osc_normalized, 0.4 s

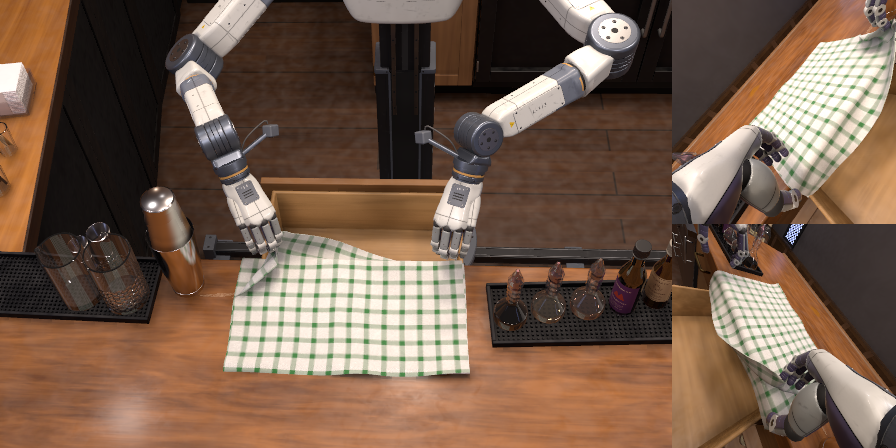R 636 -264 1117, 0 0 -100, 81 58 0, 48, tips 15 15 124, 21 78 125, 4 79 125, -12 79 122, -28 81 109. L 643 97 1117, 0 0 -100, -93 36 0, 48, tips 15 -15 125, 21 -78 125, 4 -78 125, -12 -78 122, -28 -81 109. Base. Camera 1639 40 2453, -61 -10 -79, -7 100 -7

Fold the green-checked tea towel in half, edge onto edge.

[0.193, 0.125, 0.028, 0.002, 0.004, -0.398, -0.01, 0.000, 0.000, 0.000, 0.000, 0.000, 0.000, 0.000, 0.000, 0.000, 0.000, 0.000, 0.000, 0.000, 0.000, 0.000, 0.174, -0.127, 0.029, -0.001, -0.009, 0.243, 0.00, 0.000, 0.000, 0.000, 0.000, 0.000, 0.000, 0.000, 0.000, 0.000, 0.000, 0.000, 0.000, 0.000, 0.000, 0.000, 0.000, 0.000, 0.000]
